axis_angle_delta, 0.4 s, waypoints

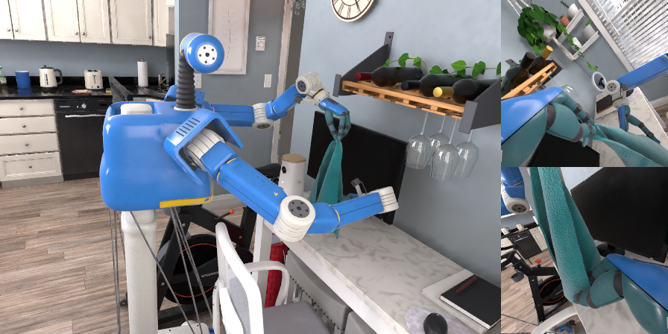R 531 -231 1081, -66 46 -59, 64 76 -12, 0, tips 15 38 125, 23 49 125, 4 49 125. L 564 -161 1329, 15 -21 -97, -56 79 -26, 0, tips 17 -38 125, 21 -51 126, 3 -47 124. Base. Camera -120 -1244 1654, 30 89 -35, 95 -30 6

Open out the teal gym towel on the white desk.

right position: -0.5 -3.7 2.1; rotation: -0.36 -0.79 -0.50 9.2; thumb: 0.4 3.2 -1.5; index: -0.4 -2.0 -1.0; middle: 0.1 -1.0 -0.5
left position: -0.1 -0.1 0.1; rotation: 0.49 -0.84 -0.22 0.1; thumb: 0.2 -3.2 -1.6; index: -0.3 2.2 -1.1; middle: 0.2 0.8 -0.5
base: 0.0 0.0 0.0
